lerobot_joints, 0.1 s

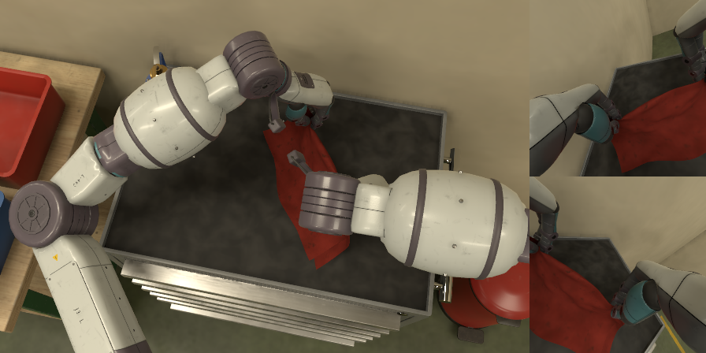R joints 160 25 -99 118 -78 106 -39, 586 0 95, -7 10 -99, 59 -80 -12, 0, tips 21 47 154, 30 63 155, 6 59 153. L joints 130 45 -70 98 96 -82 0, 758 129 96, -7 10 -99, -58 81 12, 0, tips 20 -70 145, 31 -82 158, 6 -89 155. Torso joints 278. Camera 270 101 1030, 36 8 -93, 20 -98 -1
{"right_j1.pos": 160.5, "right_j2.pos": 24.8, "right_j3.pos": -98.6, "right_j4.pos": 117.8, "right_j5.pos": -78.0, "right_j6.pos": 105.6, "right_j7.pos": -39.3, "right_grip.pos": 0, "right_thumb_x.pos": 21.5, "right_thumb_y.pos": 47.0, "right_thumb_z.pos": 153.8, "right_index_x.pos": 30.1, "right_index_y.pos": 63.4, "right_index_z.pos": 155.2, "right_middle_x.pos": 6.2, "right_middle_y.pos": 59.3, "right_middle_z.pos": 153.3, "left_j1.pos": 129.8, "left_j2.pos": 44.9, "left_j3.pos": -69.8, "left_j4.pos": 97.9, "left_j5.pos": 96.2, "left_j6.pos": -82.0, "left_j7.pos": 0.2, "left_grip.pos": 0, "left_thumb_x.pos": 20.1, "left_thumb_y.pos": -70.1, "left_thumb_z.pos": 144.8, "left_index_x.pos": 31.3, "left_index_y.pos": -81.6, "left_index_z.pos": 157.5, "left_middle_x.pos": 5.9, "left_middle_y.pos": -88.6, "left_middle_z.pos": 154.6, "t1.pos": 278.5}

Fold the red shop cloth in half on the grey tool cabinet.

{"right_j1.pos": 158.3, "right_j2.pos": 28.0, "right_j3.pos": -100.0, "right_j4.pos": 118.6, "right_j5.pos": -80.9, "right_j6.pos": 103.9, "right_j7.pos": -41.2, "right_grip.pos": 0, "right_thumb_x.pos": 26.4, "right_thumb_y.pos": 85.5, "right_thumb_z.pos": 135.9, "right_index_x.pos": 28.5, "right_index_y.pos": 36.2, "right_index_z.pos": 142.4, "right_middle_x.pos": 6.9, "right_middle_y.pos": 50.4, "right_middle_z.pos": 148.3, "left_j1.pos": 128.9, "left_j2.pos": 41.7, "left_j3.pos": -71.4, "left_j4.pos": 95.5, "left_j5.pos": 94.2, "left_j6.pos": -81.6, "left_j7.pos": 0.5, "left_grip.pos": 0, "left_thumb_x.pos": 25.4, "left_thumb_y.pos": -83.3, "left_thumb_z.pos": 137.0, "left_index_x.pos": 30.0, "left_index_y.pos": -68.0, "left_index_z.pos": 154.5, "left_middle_x.pos": 5.9, "left_middle_y.pos": -88.0, "left_middle_z.pos": 154.4, "t1.pos": 280.5}
